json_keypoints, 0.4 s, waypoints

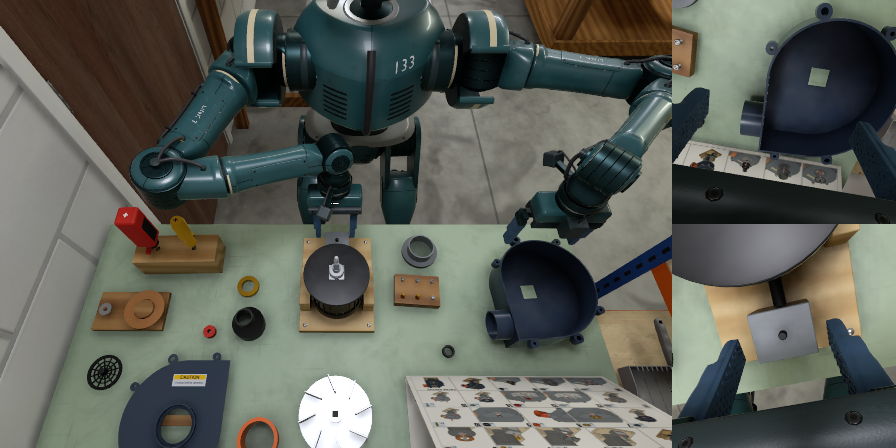R 301 -63 879, 26 1 -97, 1 -100 0, 65. L 371 329 992, 0 0 -100, 0 100 0, 110. Base. Camera 715 -49 1635, -50 -1 -87, -2 100 -1
{"right": {"points": [270.4, -63.3, 995.3, 300.8, -20.3, 879.5, 301.9, -104.9, 879.3]}, "left": {"points": [370.7, 329.0, 1111.8, 370.9, 393.9, 991.7, 370.7, 263.9, 991.8]}, "base": [0.0, 0.0, 0.000]}

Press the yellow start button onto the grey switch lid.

{"right": {"points": [296.2, -122.9, 1077.9, 325.2, -95.3, 961.5, 325.9, -150.1, 961.6]}, "left": {"points": [370.6, 329.0, 1111.6, 370.8, 393.9, 991.6, 370.6, 263.9, 991.6]}}
